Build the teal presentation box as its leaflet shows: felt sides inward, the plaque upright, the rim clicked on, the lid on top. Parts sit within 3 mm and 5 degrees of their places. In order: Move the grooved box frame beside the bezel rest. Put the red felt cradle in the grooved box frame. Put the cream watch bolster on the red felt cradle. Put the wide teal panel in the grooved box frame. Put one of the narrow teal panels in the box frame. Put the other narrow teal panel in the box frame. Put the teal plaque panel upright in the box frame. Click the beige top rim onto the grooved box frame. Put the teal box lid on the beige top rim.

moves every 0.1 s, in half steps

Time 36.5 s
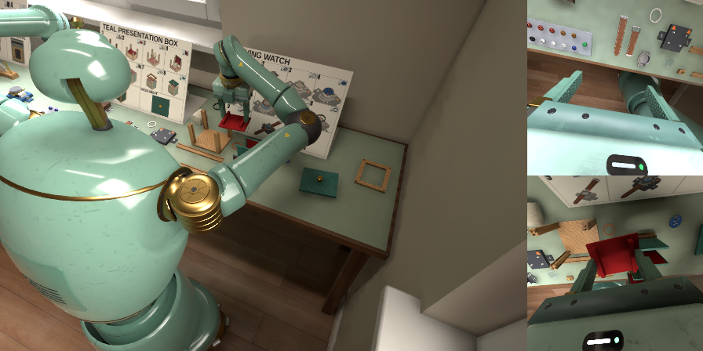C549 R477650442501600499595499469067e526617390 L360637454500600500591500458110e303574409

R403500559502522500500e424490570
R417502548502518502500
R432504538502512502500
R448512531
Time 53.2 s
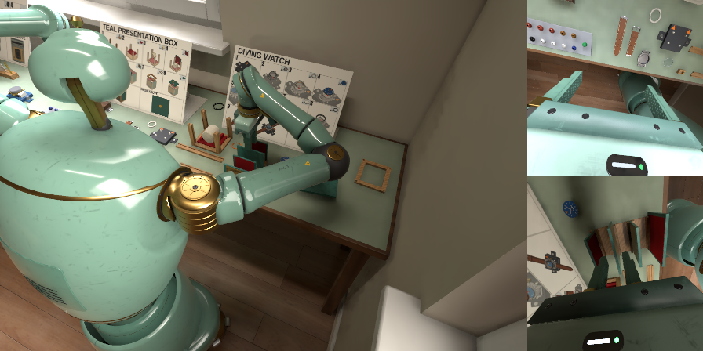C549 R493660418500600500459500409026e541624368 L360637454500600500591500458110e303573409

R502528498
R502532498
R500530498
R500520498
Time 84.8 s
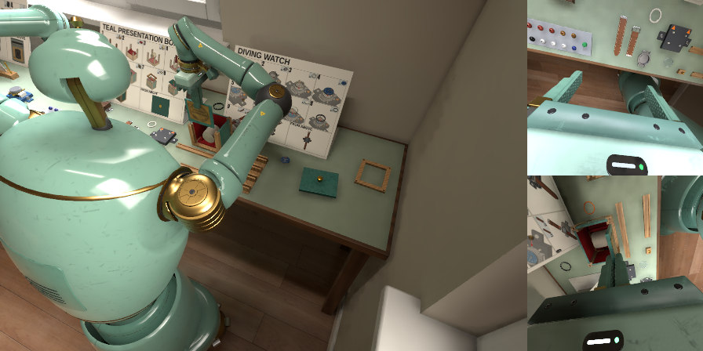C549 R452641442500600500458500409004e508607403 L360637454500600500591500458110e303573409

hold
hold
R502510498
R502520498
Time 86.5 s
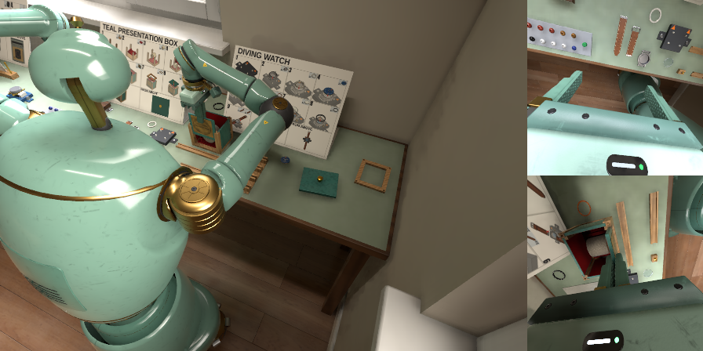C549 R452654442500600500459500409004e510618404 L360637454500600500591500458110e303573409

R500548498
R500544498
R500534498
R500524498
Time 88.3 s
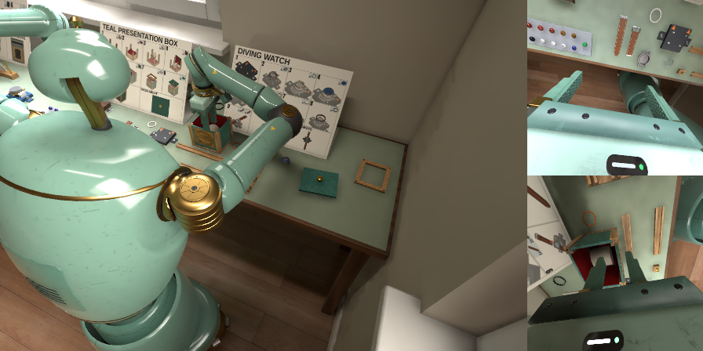C549 R461657440500600500464500407036e516621400 L359637454500600500591500458110e303573409

R616482474500466500515
R626492473500460500500
R626496471498458498515
R626500471498458498500
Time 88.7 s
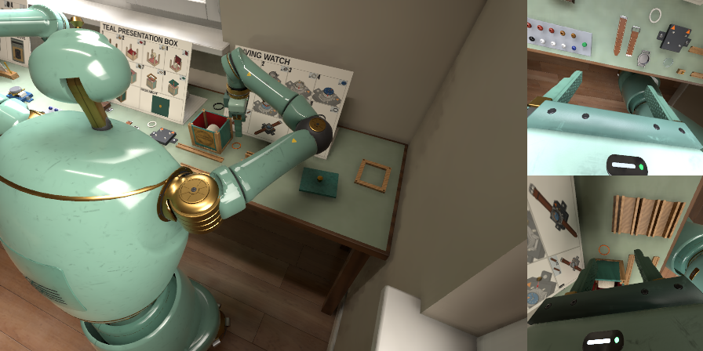C549 R488656435500600500493500400066e532617383 L360637454500600500591500458110e303574409

R626500471500458500515
R624500471500460500500
R626502471500460498515
R624504471500460498500
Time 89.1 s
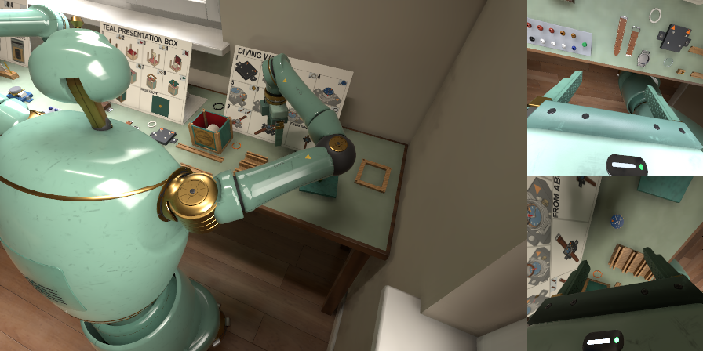C549 R515657429499600500524500403096e541615365 L360637454500600500591500458110e303574409

R624506471500460498514
R626508471500460498500
R628508471500458498500
R626510473500458498500
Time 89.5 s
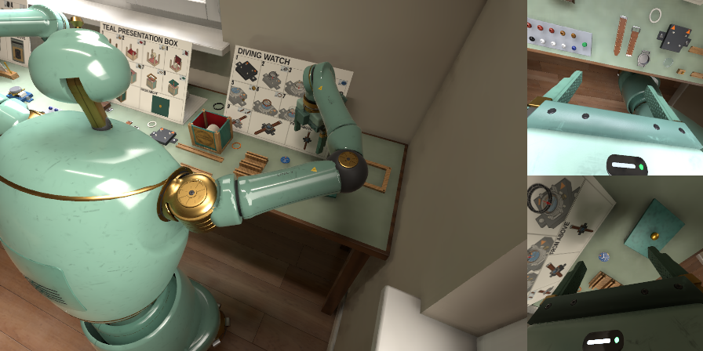C549 R542658423499600500552501415110e545614352 L360637454500600500591500458110e303574409

R624512473500460498500
R626514473500460498500
R626514475500460498500
R626518475500460496500
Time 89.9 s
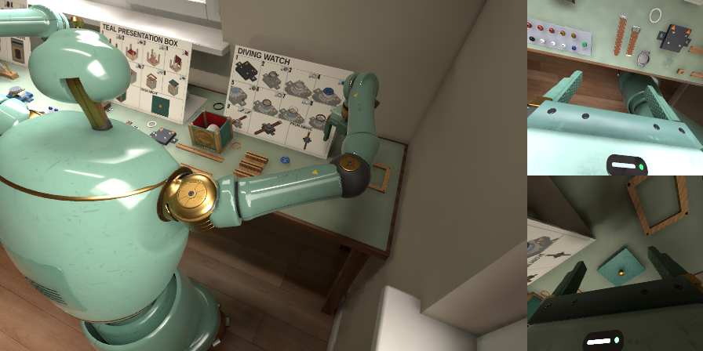C549 R569661417499600500575501434110e545614349 L360637454500600500591500458110e303573409

R624522475500460496500
R622530474500462498500
R611536476500470498500
R579550482500482496500
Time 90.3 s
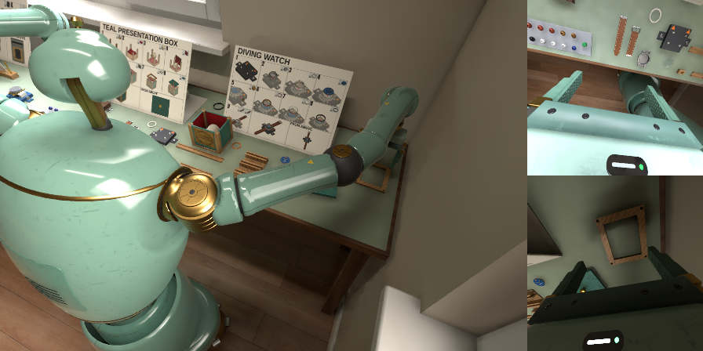C549 R593669412499600500589501455110e544616358 L360637454500600500591500458110e303573409

R543558490
R518552497
R504538500
R500518502
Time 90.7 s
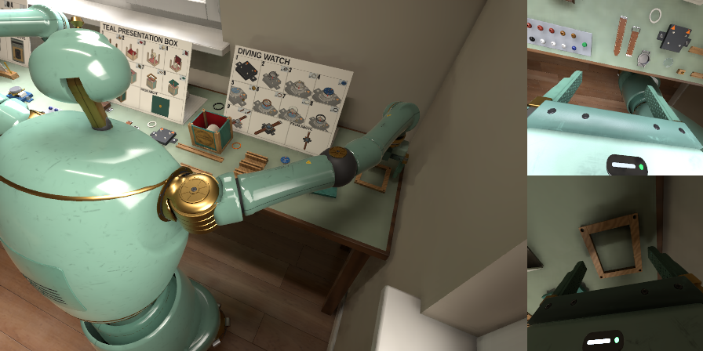C549 R596679411500600500590500456110e543622362 L360637454500600500591500458110e303573409

R500504500
hold
hold
R500506500
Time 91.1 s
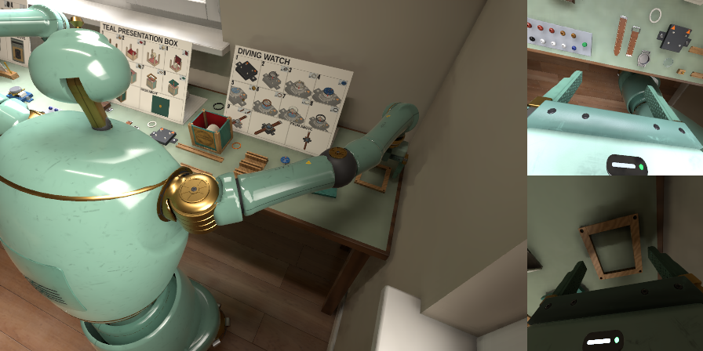C549 R596679411500600500590500456110e543622361 L360637454500600500591500458110e303573409

R500514500
R498522502
R500524502
R500522500
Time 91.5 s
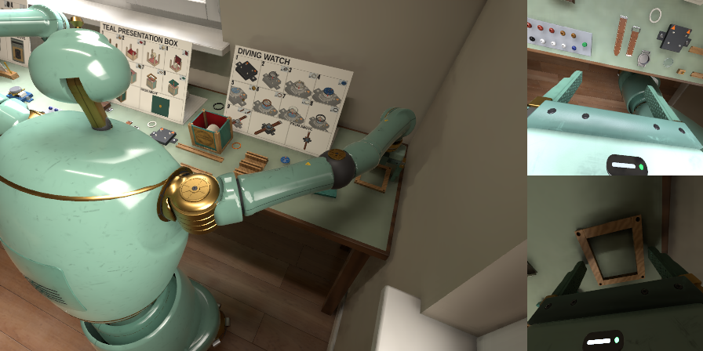C549 R596684412500600500590500456110e543624362 L360637454500600500591500458110e303573409

R498516500
R498508498
hold
hold
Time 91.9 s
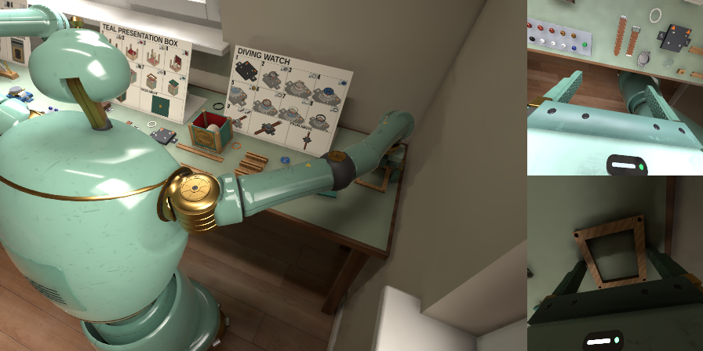C549 R596686412500600500590500456110e543625362 L360637454500600500591500458110e303573409

R500498500500500500460
R500498500500500500460
R500500500500500500460
R500500498500500500490
R500498498500500500490
R500498498500500500490
hold
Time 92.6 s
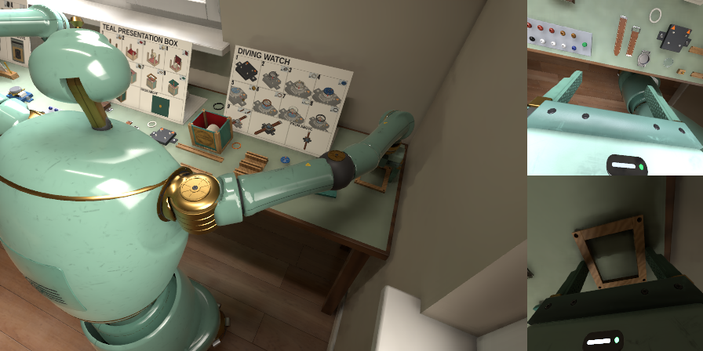C549 R596686412500600500590500456099e543625362 L360637454500600500591500458110e303573409

hold
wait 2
R498480500
R498458500
R500434498
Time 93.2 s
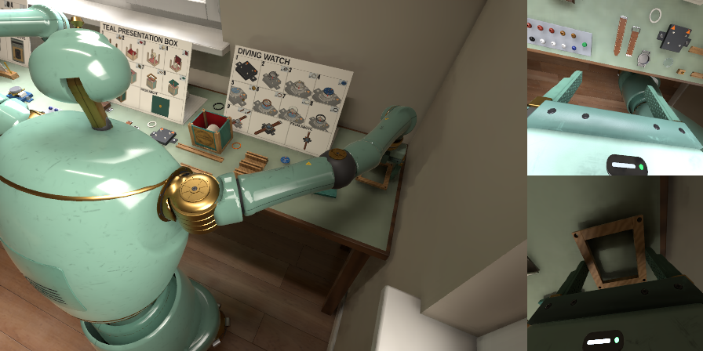C549 R596680412500600500590500456099e543623362 L360637454500600500591500458110e303573409

R494418502
R461414510500490500500
R425422520498476500500
R398440529498466502500
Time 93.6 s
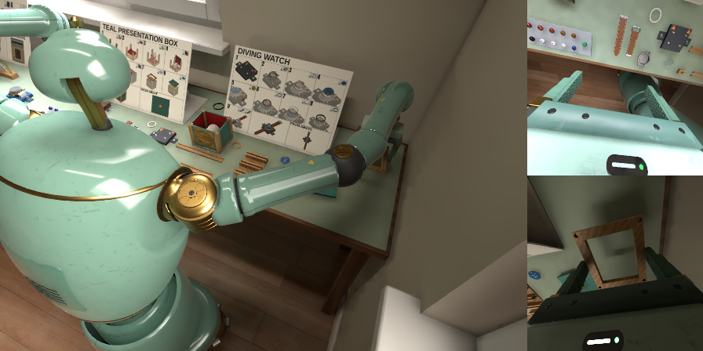C549 R586663415501600500594499467099e544614356 L360637454500600500591500458110e303573409

R384458536500460502500
R378472536500458502500
R372476535500456502500e498482494
R372480535500456504500e495482510
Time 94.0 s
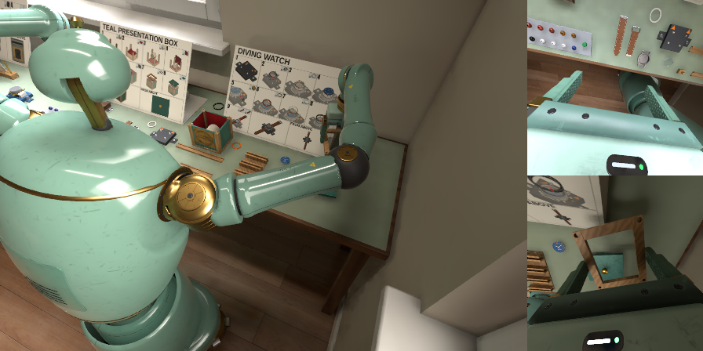C549 R560657423502600500600498497099e544610351 L360637454500600500591500458110e303573409

R372484537500456504500e493484522
R372488537500456502500
R374488537500456502500
R372490539500456502500
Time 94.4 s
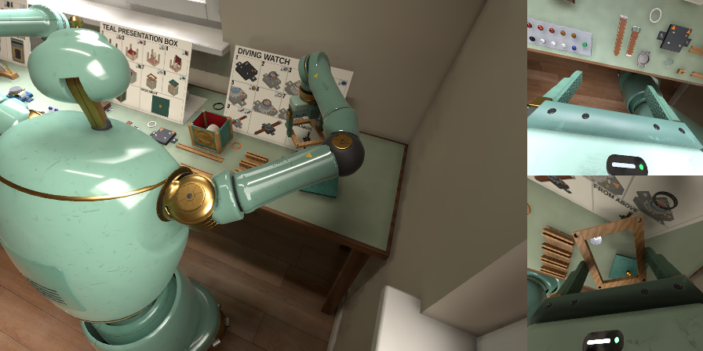C549 R533654431501600500596499530099e542607357 L360637454500600500591500458110e303573409

R372490539500456502500
R372492537500456502500
R370492537500456502500
R370494537500456502500
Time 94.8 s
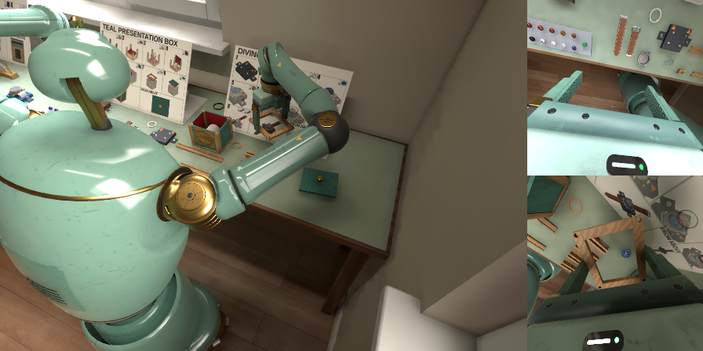C549 R505652439501600500581499558099e536604371 L360637454500600500591500458110e303573409

R372496537500456502500
R372500537500456502500
R372500537502456502500
R380502536502458502500
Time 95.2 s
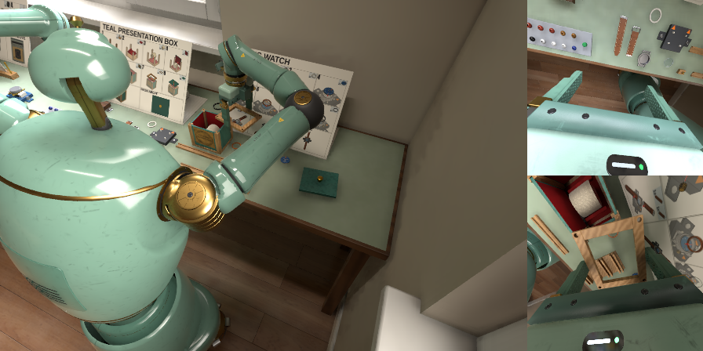C549 R478652446501600500558500581099e525602387 L360637454500600500591500458110e303573409

R390504532502462502500
R408508527500472502500
R425510522500482502500
R441514517502490502500
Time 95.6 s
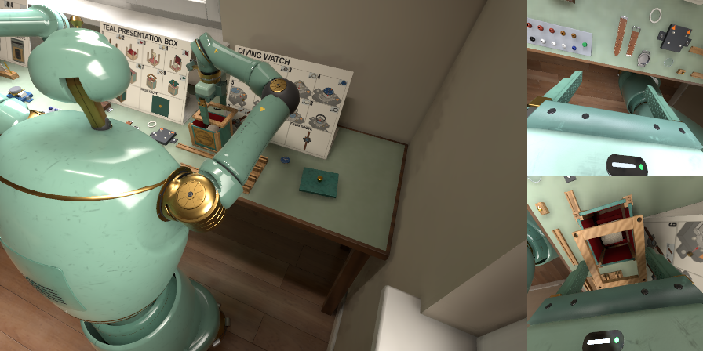C549 R460654452500600500542500591099e512602399 L360637454500600500591500458110e303573409

R457518512
R478518507
R492514502
hold
